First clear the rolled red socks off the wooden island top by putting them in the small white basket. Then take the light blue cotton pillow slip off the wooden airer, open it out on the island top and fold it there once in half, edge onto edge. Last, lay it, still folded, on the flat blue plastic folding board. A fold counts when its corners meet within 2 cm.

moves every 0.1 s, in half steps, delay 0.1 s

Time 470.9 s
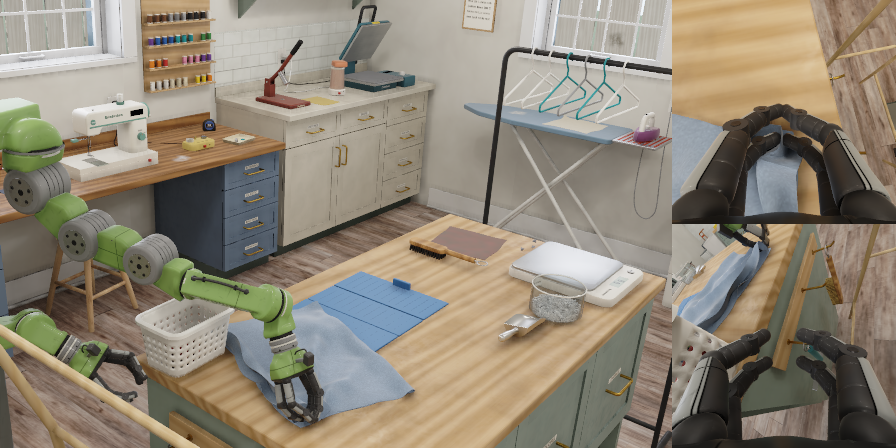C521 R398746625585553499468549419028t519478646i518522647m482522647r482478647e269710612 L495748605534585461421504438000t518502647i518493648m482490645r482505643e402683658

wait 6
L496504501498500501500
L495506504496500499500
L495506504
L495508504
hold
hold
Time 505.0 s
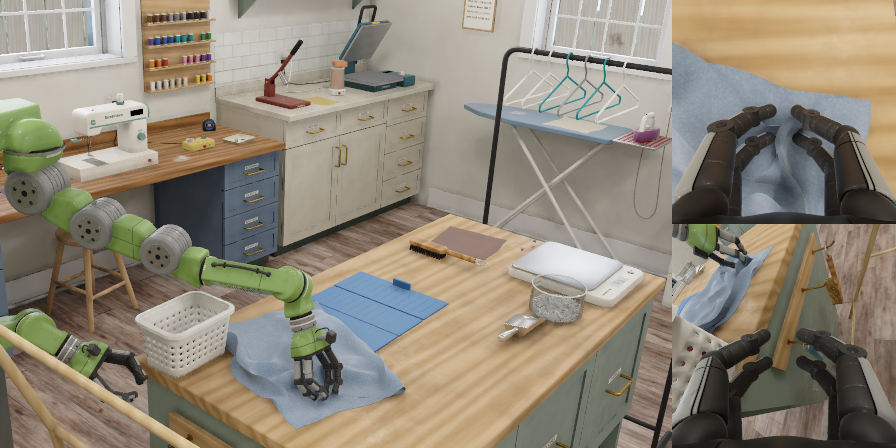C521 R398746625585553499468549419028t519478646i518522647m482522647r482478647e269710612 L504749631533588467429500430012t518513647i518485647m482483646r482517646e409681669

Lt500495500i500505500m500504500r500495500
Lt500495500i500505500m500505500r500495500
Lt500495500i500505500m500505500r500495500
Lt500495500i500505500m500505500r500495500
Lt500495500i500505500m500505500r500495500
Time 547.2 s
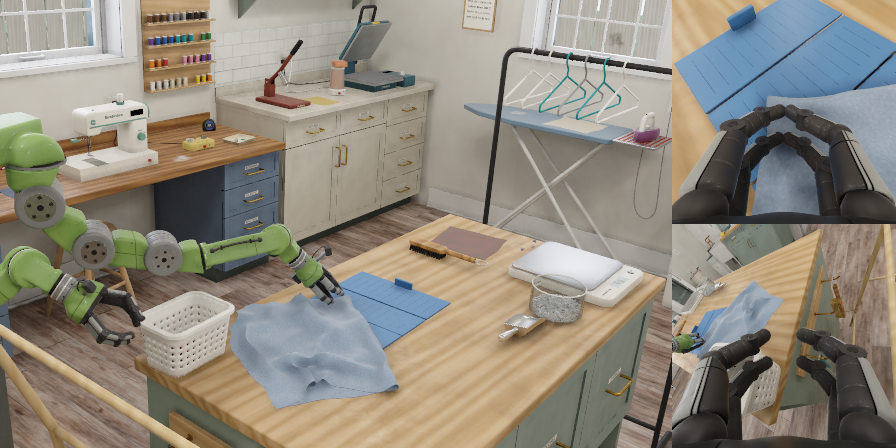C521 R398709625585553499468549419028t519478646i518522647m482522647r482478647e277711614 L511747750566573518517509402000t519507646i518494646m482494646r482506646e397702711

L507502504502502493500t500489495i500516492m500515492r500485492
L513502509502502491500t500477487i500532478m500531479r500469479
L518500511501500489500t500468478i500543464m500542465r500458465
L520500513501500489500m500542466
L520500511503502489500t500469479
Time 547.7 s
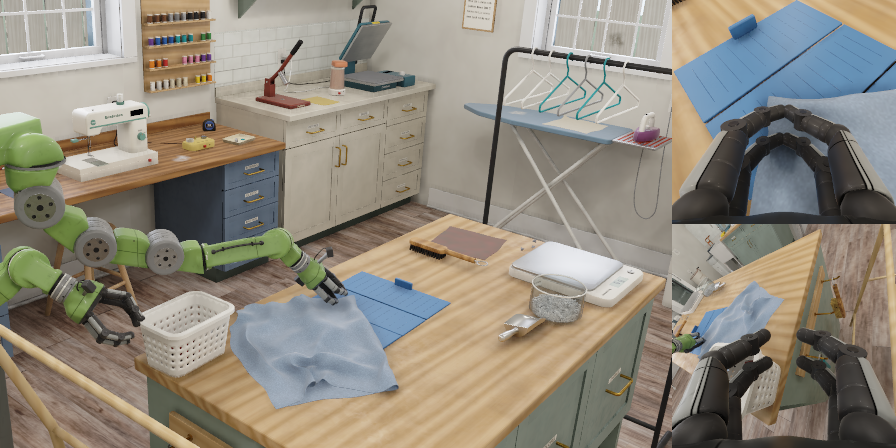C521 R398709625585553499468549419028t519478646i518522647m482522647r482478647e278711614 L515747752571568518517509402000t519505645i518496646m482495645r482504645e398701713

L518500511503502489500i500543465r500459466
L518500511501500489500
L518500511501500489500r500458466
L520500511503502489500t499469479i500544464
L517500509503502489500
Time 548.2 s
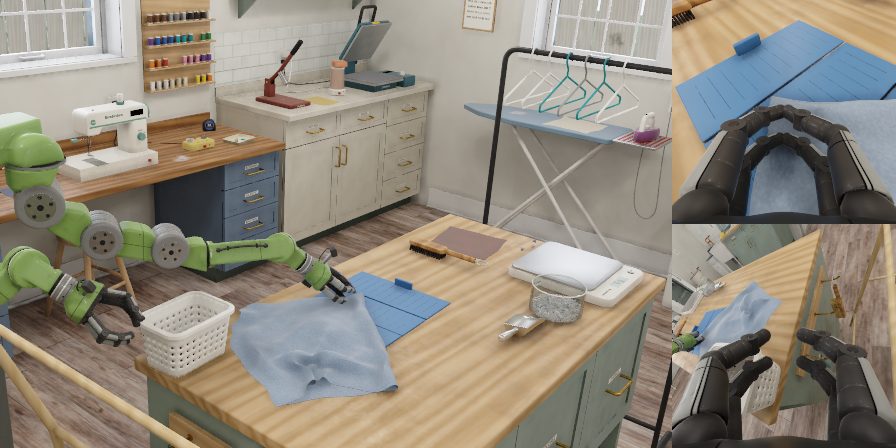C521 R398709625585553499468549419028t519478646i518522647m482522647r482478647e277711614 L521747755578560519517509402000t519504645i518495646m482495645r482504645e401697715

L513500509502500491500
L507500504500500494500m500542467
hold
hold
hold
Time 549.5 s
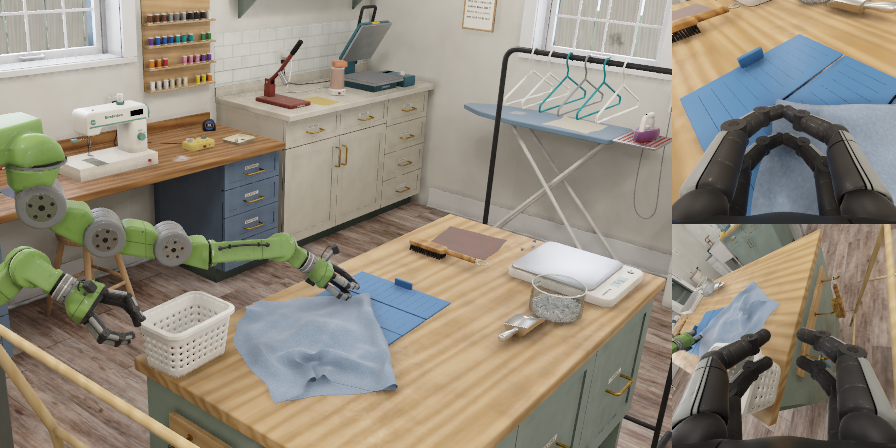C521 R398709625585553499468549419028t519478646i518522647m482522647r482478647e277711614 L522743755579558519517509402000t518504645i518495646m482495645r482504645e400698715

hold
L496496499t500470479i500543464m500542466r500459466
Lt500475483i500537472m500536474r500465474
L496496499501498502500t500479487i500532478m500531479r500470479
L478478490498498509500t500491493i500519487m500518488r500483488
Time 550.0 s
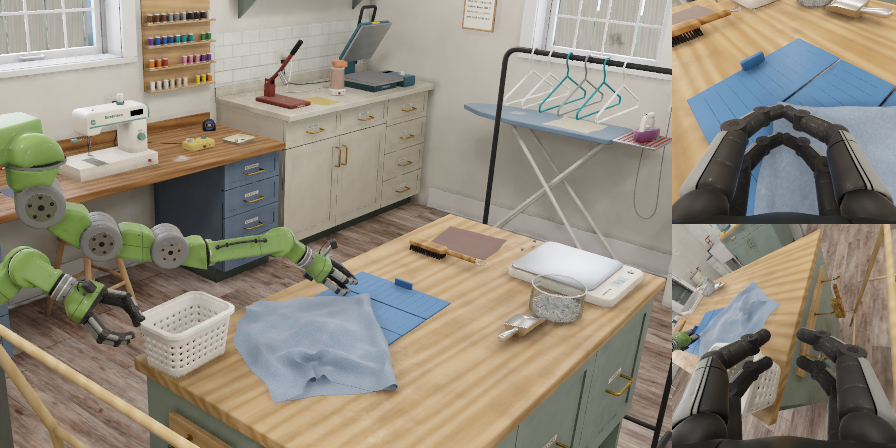C521 R398709625585553499468549419028t519478646i518522647m482522647r482478647e277711614 L521741755579558519517508402000t518504645i518495646m482495645r482504645e400698714

L459460481495496518500t500514500i500491499m500491499r500511499
L442450473491494528500t500528501i500470502m500471502r500530502
L435450469489492534500t500530502i500467503m500469503r500532503
L428458469488492537500t500521501i500475502m500476502r500525502
L424468470488492537500t500508500i500490500r500510500
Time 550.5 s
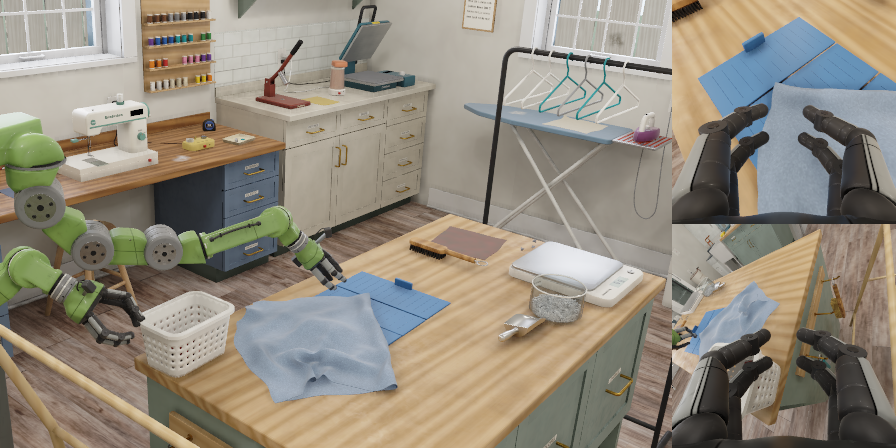C521 R398709625585553499468549419028t519478646i518522647m482522647r482478647e277711614 L507731749562576518521506402052t518534646i518467648m482467647r482533647e396697711

L416484469487492535500t500501500m500497500
L408494464488492531500t500499500i500500499m500501500r500499500
L399502461488494529500t500498500i500501499m500501500
L394506458488494529500
L392510459488494531500i500501500m500501500r500499500
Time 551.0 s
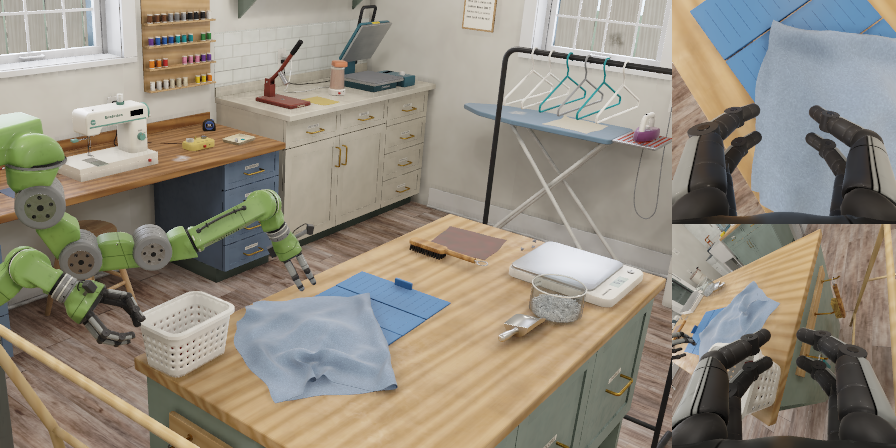C521 R398709625585553499468549419028t519478646i518522647m482522647r482478647e277711614 L483731740540591513526503403053t518535646i518466646m482465647r482535647e388698707

L394510460488494531500r500499500
L404510464487494527500t500499500m500501500e469504486
L411510468488494524500i500501500m500501500r500499500
L435508477491496519500m500501500r500499500
L458502485496498514500
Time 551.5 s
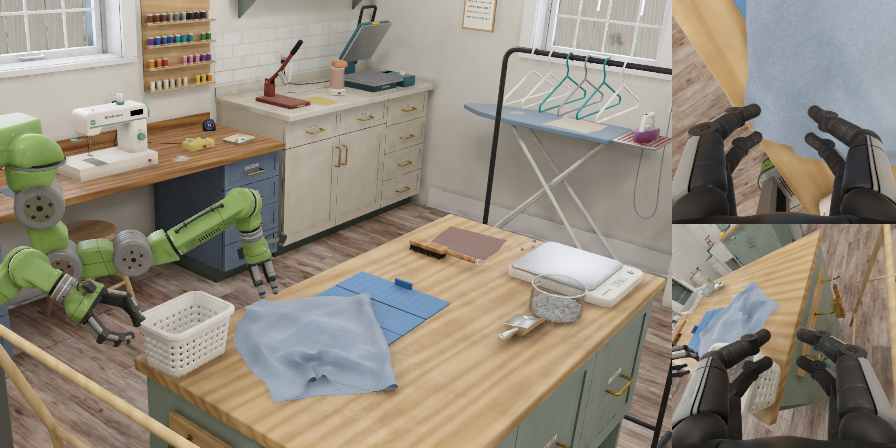C521 R398709625585553499468549419028t519478646i518522647m482522647r482478647e278711614 L460733731521598507530500405052t518534646i518466647m482466647r482534647e378699703

L479500492
L491500497
hold
L498498501498500501500
hold
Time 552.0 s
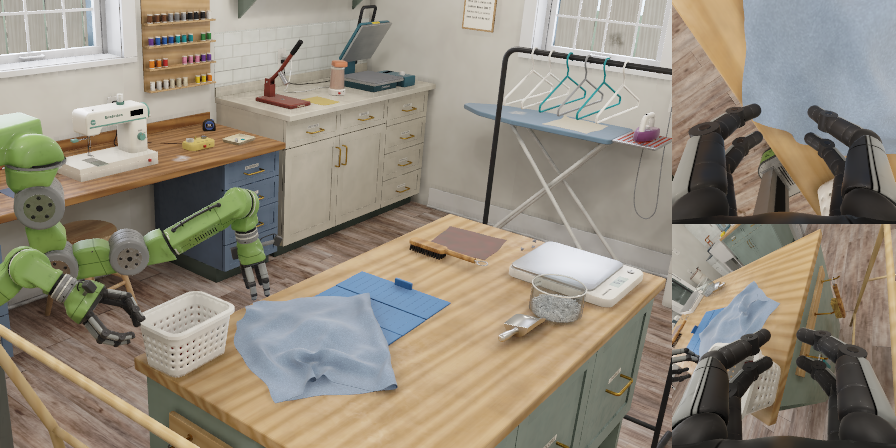C521 R398709625585553499468549419028t519478646i518522647m482522647r482478647e278711614 L457734730517598506530500405051t518534646i518466647m482466647r482534647e378698703

hold
L492514502502510493500
L488530503504518484500
L483542507505524480500
L483542507504526478500
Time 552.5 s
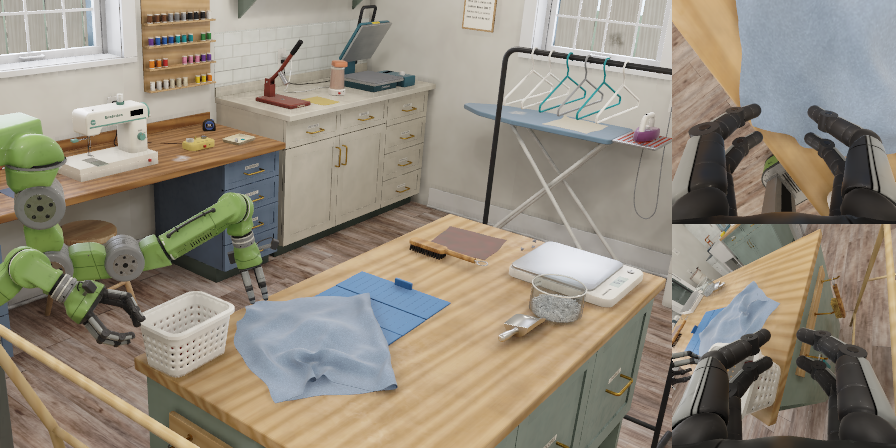C521 R398709625585553499468549419028t519478646i518522647m482522647r482478647e278711614 L456739731526596505520500402051t518534646i518466647m482466647r482534647e372706702

L487538506504520484500
L492530502503512491500
L496522501
L498518501499502498500
L498514501
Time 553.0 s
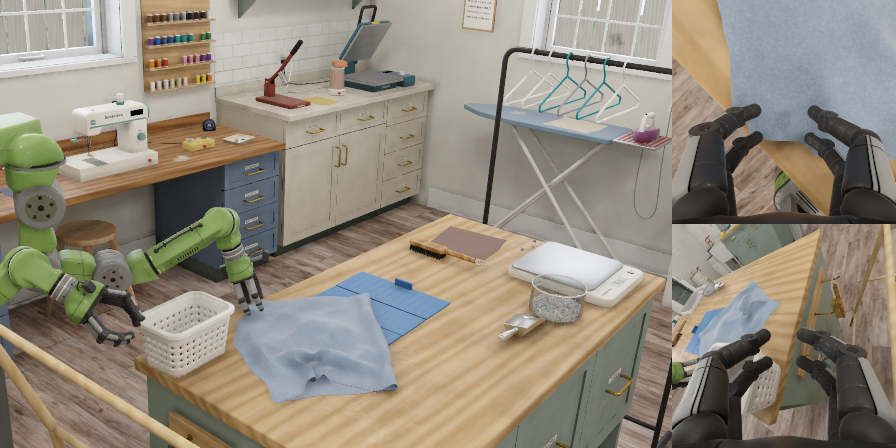C521 R398709625585553499468549419028t519478646i518522647m482522647r482478647e278711614 L455747732534594504510500400051t518534646i518466647m482466647r482534647e366713702

L498512499
hold
hold
hold
L498502501
L500506500
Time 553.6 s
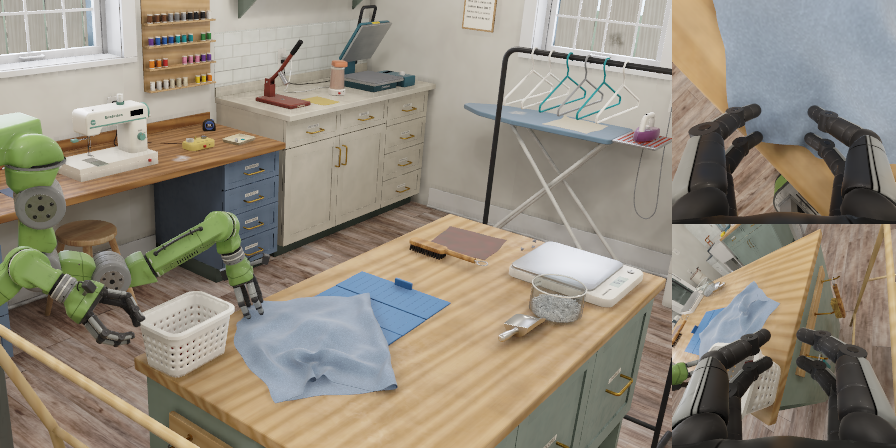C521 R398709625585553499468549419028t519478646i518522647m482522647r482478647e278711614 L455749732534594503510500400051t518534646i518466647m482466647r482534647e366714701

L500506500
hold
hold
Lt500498500i500503500m500503500r500497500
Lt500496500i500505500m500505500r500495500
L498500499t500496500i500505500r500495500
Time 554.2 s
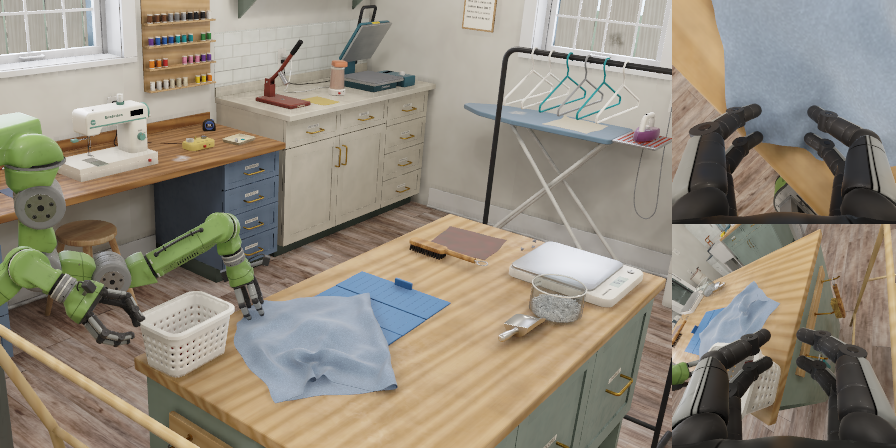C521 R398709625585553499468549419028t519478646i518522647m482522647r482478647e278711614 L455750732534594504510500400048t518532646i518468647m482468647r482532647e366714701

Lt500496500i500505500m500505500r500495500
Lt500496500i500505500m500505500r500495500
Lt500496500i500505500m500505500r500495500
Lt500496500i500505500m500505500r500495500
Lt500496500i500505500m500505500r500495500
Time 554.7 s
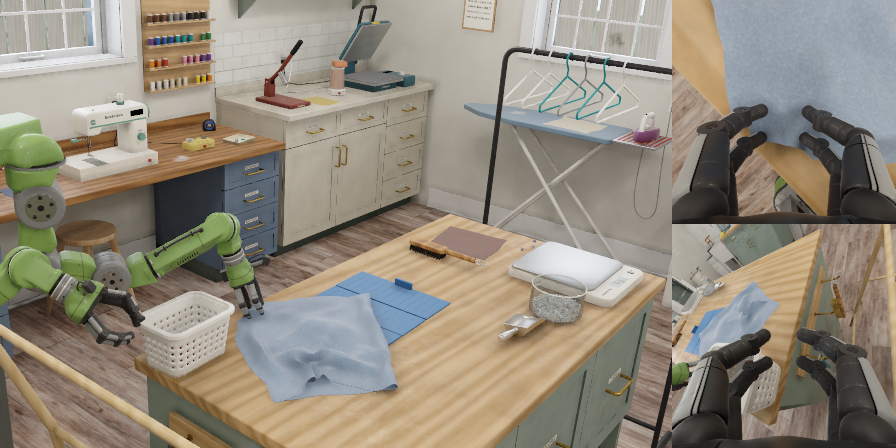C521 R398709625585553499468549419028t519478646i518522647m482522647r482478647e278711614 L455750732534594504510500400034t518526646i518476647m482473647r482526647e366714701

Lt500496500i500505500m500505500r500494500
Lt500496500i500505500m500505500r500494500
Lt500496501i500505500m500506500r500494500
Lt500496501i500505500r500493500
Lt500495500i500505500m500506499r500493499
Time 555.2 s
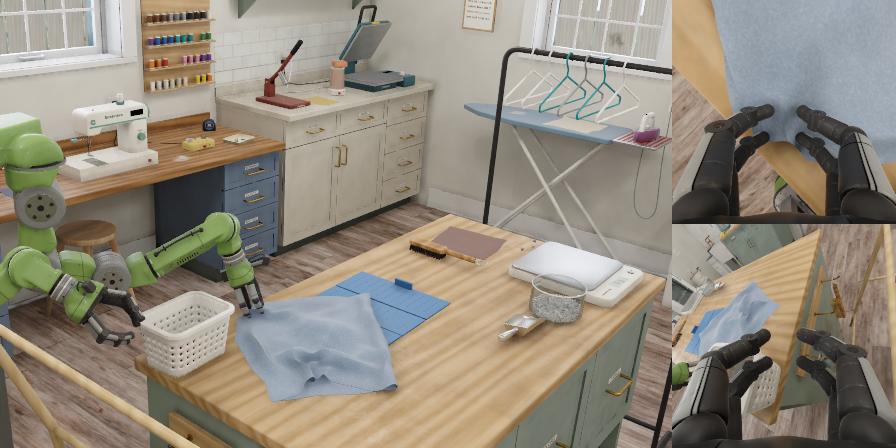C521 R398709625585553499468549419028t519478646i518522647m482522647r482478647e278711614 L455749732534594504510500400021t518520647i518483647m482475647r482522648e366714701

Lt500494500i500505500m500507499r500492499
Lt500494500i500505500r500492499
Lt500495500i500505500
Lt500494500i500505500m500507500r500497499
Lt500494500i500505500m500501500
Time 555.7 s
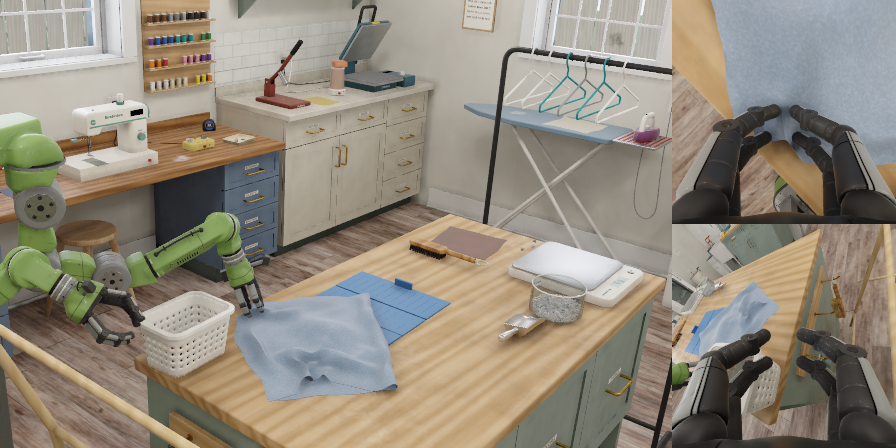C521 R398709625585553499468549419028t519478646i518522647m482522647r482478647e278711614 L455749732534594504510500400006t518511647i518490647m482478647r482518648e366714701

Lt500494500i500505500m500501499
Lt500494500i500506500
Lt500494499i500506499
Lt500494499i500507499
Lt500492496i500512495m500511497r500488496
Lt500480488i500530481m500529487r500469485
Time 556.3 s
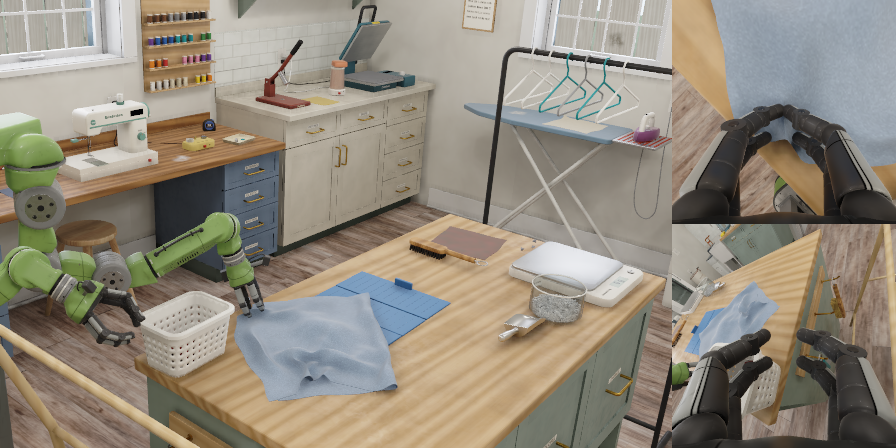C521 R398709625585553499468549419028t519478646i518522647m482522647r482478647e278711614 L455749732534594504510500400000t518505648i518493648m482477647r482518647e366714701

Lt500469478i500544465m500544474r500455471
L498500499t500467476i500547461m500540474r500459471
L498500494i500546461m500536476r500466475
L498498492m500536477
L498498492
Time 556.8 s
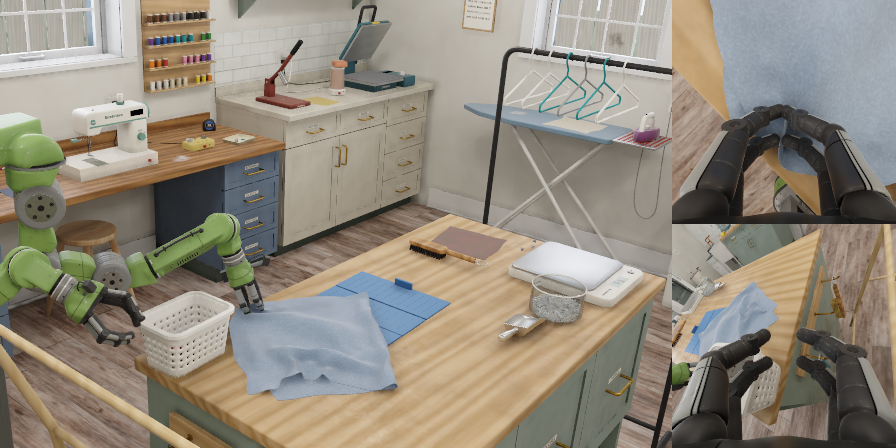C521 R398709625585553499468549419028t519478646i518522647m482522647r482478647e278711614 L455750731534594504510500400000t518502646i518494647m482489643r482505642e366714701

L498500494
L500500494
L500500492
hold
L498500494
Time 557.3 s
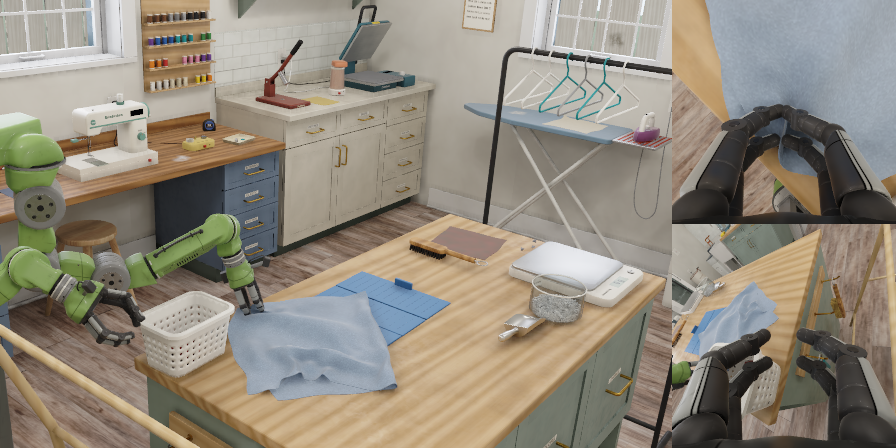C521 R398709625585553499468549419028t519478646i518522647m482522647r482478647e278711614 L456750729534594504510500400000t518502646i518494647m482489643r482505642e366714701

L498500492
L498498492
L498498494
L498500494
L498500494
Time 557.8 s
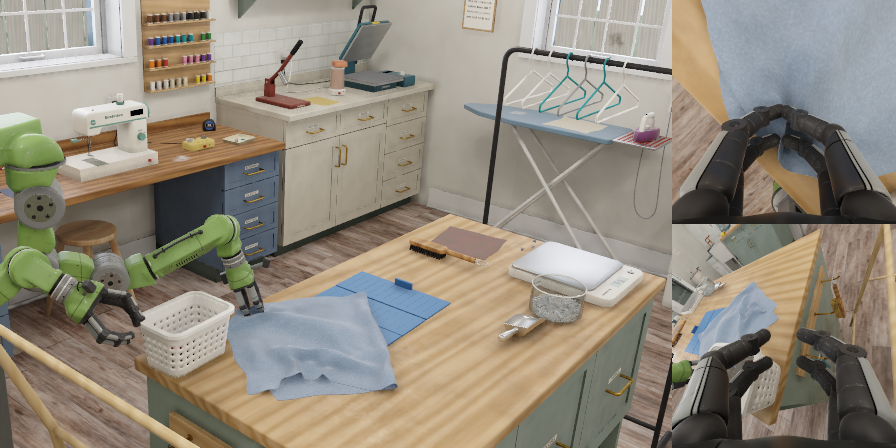C521 R398709625585553499468549419028t519478646i518522647m482522647r482478647e278711614 L456750728534594504510500400000t518502646i518494647m482489643r482505642e365714700

L498500494
L498500492
hold
L498500494
hold
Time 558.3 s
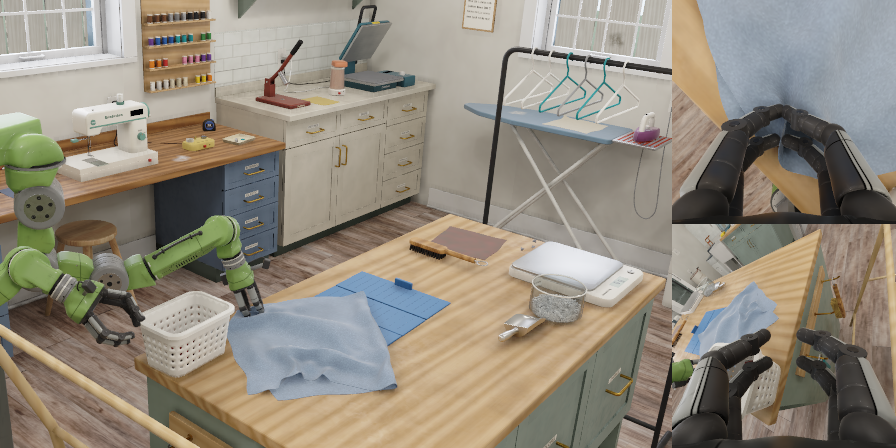C521 R398709625585553499468549419028t519478646i518522647m482522647r482478647e278711614 L456750727534594504510500400000t518502646i518494647m482489643r482505642e365714699

hold
hold
L502490499
L508482498
L512474499
L513472500
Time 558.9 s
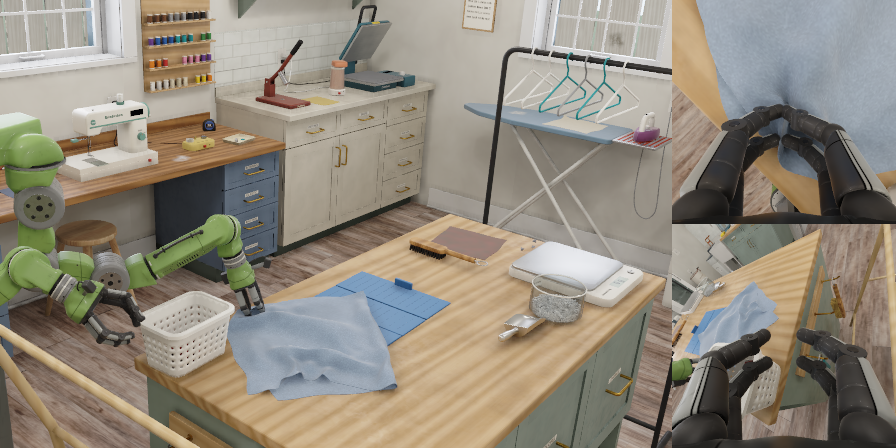C521 R398709625585553499468549419028t519478646i518522647m482522647r482478647e278711614 L457748726534594503510500400000t518502646i518494647m482489643r482505642e367713700

L513470500
L512470499
L510472499
L508478500
L504486499
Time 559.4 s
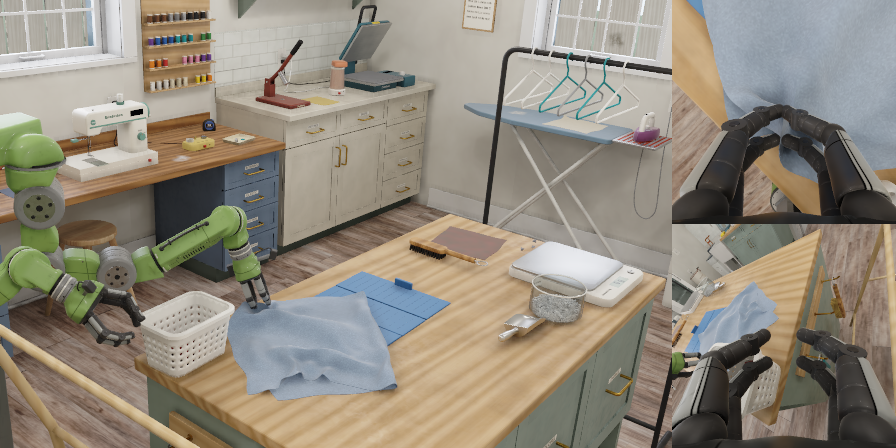C521 R398709625585553499468549419028t519478646i518522647m482522647r482478647e278711614 L461741726534594503510500400000t518502646i518494647m482489643r482505642e371709701

hold
hold
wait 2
L506488500
L517478501
L527466500
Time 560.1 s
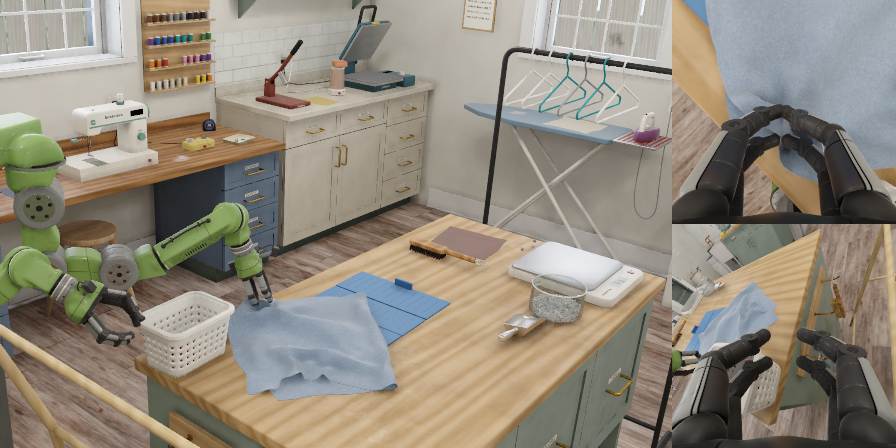C521 R398709625585553499468549419028t519478646i518522647m482522647r482478647e278711614 L463739726535594503510500400000t518502646i518494647m482489643r482505642e373707701

L531462499
L533458499
L533458499
L535458498
L535460498e538470508
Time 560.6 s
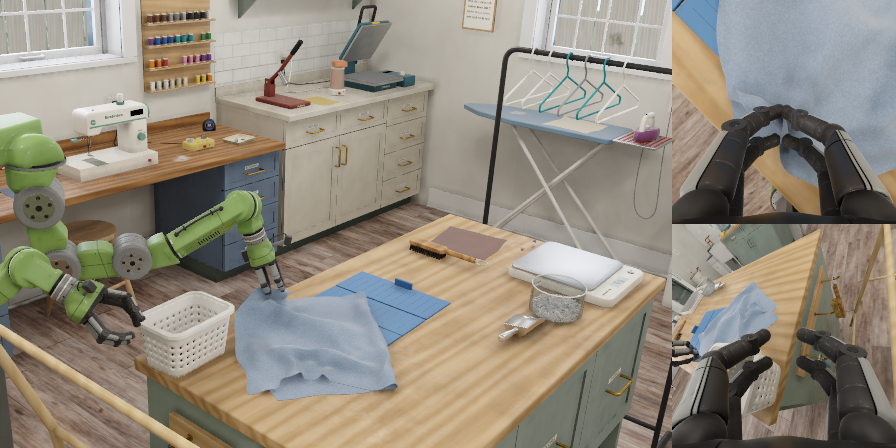C521 R398709625585553499468549419028t519478646i518522647m482522647r482478647e278711614 L472730726534594503510500400000t518502646i518494647m482489643r482505642e383698703

L537466499499496498500e537472506
L543472498e539470505
L547474497502496499500e540466503
L546476495502494499500e542464500
L547476497499494498500e542462500
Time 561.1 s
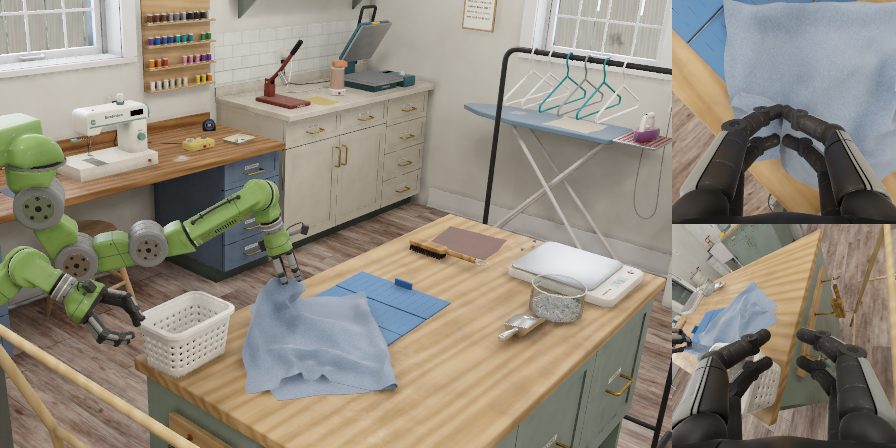C521 R398709625585553499468549419028t519478646i518522647m482522647r482478647e278711614 L483722725534594505512500401000t518502646i518494647m482489643r482505642e393689703

L547478497499494498500e538464501
L541486498
L533496499501496498500
L521516500
L509532502
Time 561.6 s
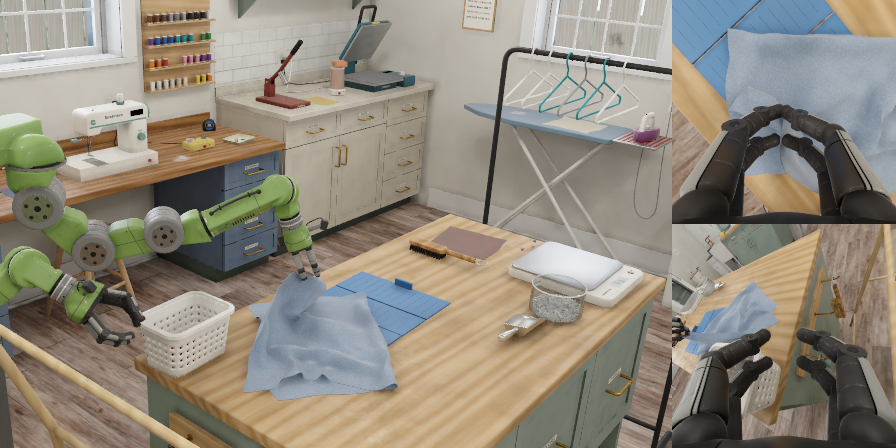C521 R398709625585553499468549419028t519478646i518522647m482522647r482478647e278711614 L495720725534594506517500401000t518502646i518494647m482489643r482505642e401682704

L502542506
L500542506
L500542506
L501542504
L501542504
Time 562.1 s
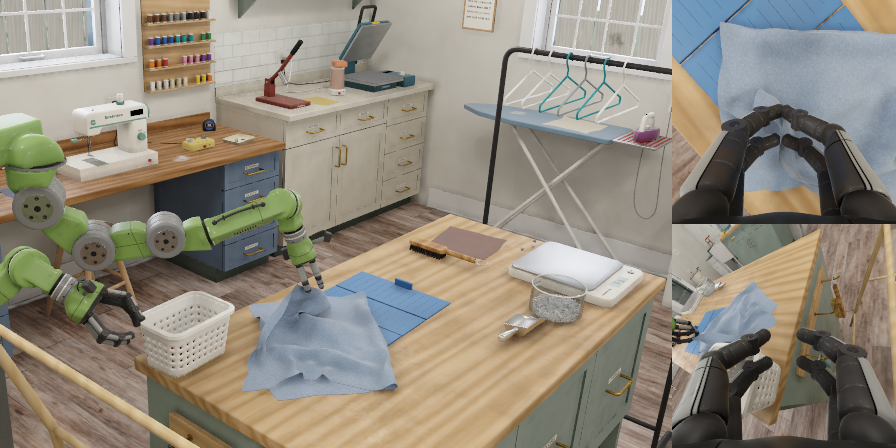C521 R398709625585553499468549419028t519478646i518522647m482522647r482478647e278711614 L496731726534594506517500401000t518502646i518494647m482489643r482505642e401688704

L501540504
L499534504
L499526502
L498512501
hold
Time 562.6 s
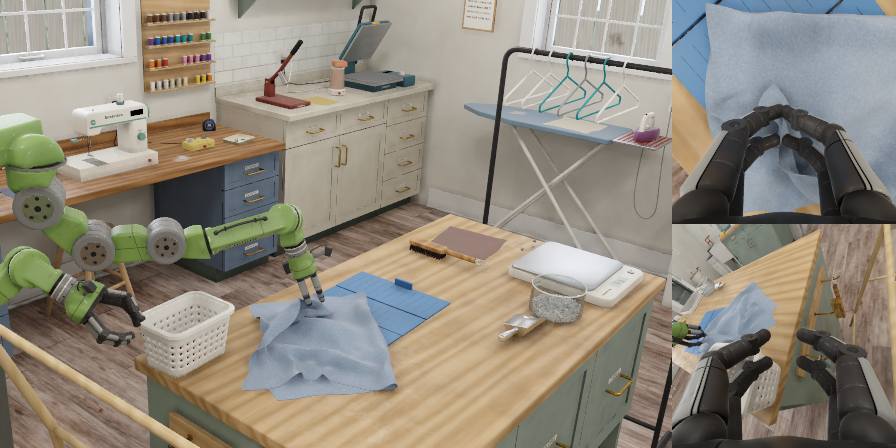C521 R398709625585553499468549419028t519478646i518522647m482522647r482478647e278711614 L497740727534594506517500401000t518502646i518494647m482489643r482505642e401691704

hold
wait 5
L496498499
L490498501
L484500503
L478500504
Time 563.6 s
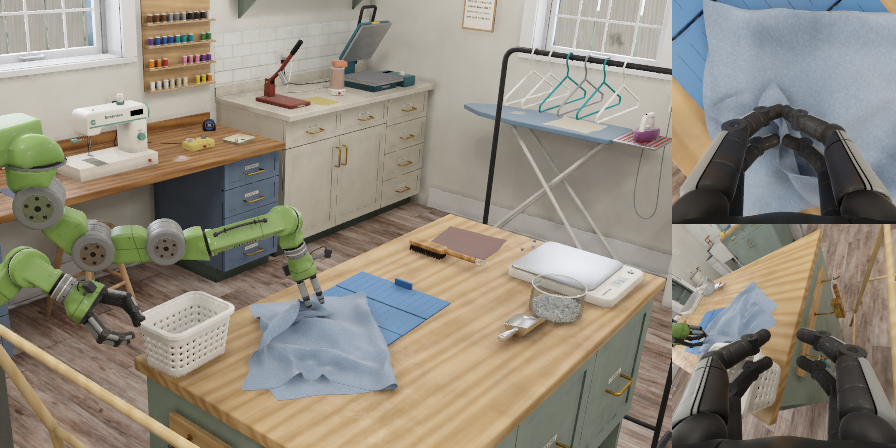C521 R398709625585553499468549419028t519478646i518522647m482522647r482478647e278711614 L496741727534594506517500401000t518502646i518494647m482489643r482505642e400692704

L472502504
L470502505
L470500505
L468502505
L471502507
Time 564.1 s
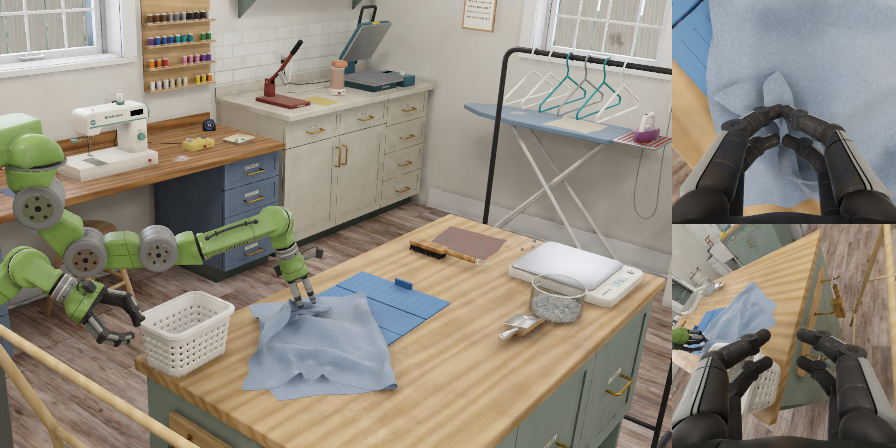C521 R398709625585553499468549419028t519478646i518522647m482522647r482478647e278711614 L490741728535594506517500401000t518502646i518494647m482489643r482505642e394697704

L471504507
L472502504
L472502504
L472500504
L470502505
